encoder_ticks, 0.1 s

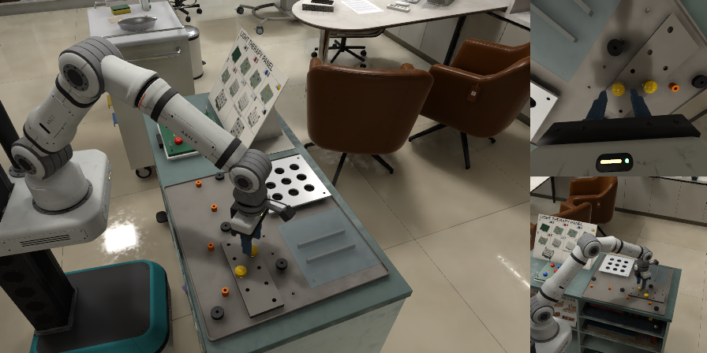R joints 35 38 83 0 59 1, 559 -351 59, 0 0 -100, -59 -81 0, 42. Torso joints 455. Base. Camera 452 -918 781, 18 73 -66, 97 -22 1
2447,2475,2996,2045,2723,2060,42,455,0,0,2048

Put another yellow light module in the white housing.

2446,2489,3006,2045,2698,2061,42,455,0,0,2048
